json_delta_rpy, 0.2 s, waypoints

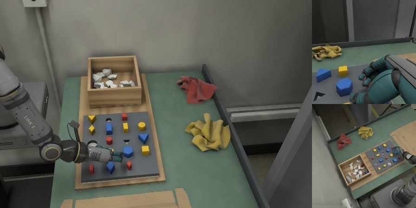R 426 -199 83, 49 54 -68, 79 -60 10, 27, tips 13 19 104, 18 60 105, 3 58 106. Base. Camera 421 -851 897, 15 72 -67, 99 -16 5

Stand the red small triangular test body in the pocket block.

{"arm": {"position": {"x": 21.8, "y": 38.8, "z": -1.9}, "rotation": {"roll": -10.1, "pitch": 4.2, "yaw": 3.9}, "grip": 0.26, "thumb": {"thumb_x": 0.0, "thumb_y": 3.4, "thumb_z": -0.5}, "index": {"index_x": 0.0, "index_y": -2.1, "index_z": 0.0}, "middle": {"middle_x": 0.0, "middle_y": -1.9, "middle_z": -0.1}}}
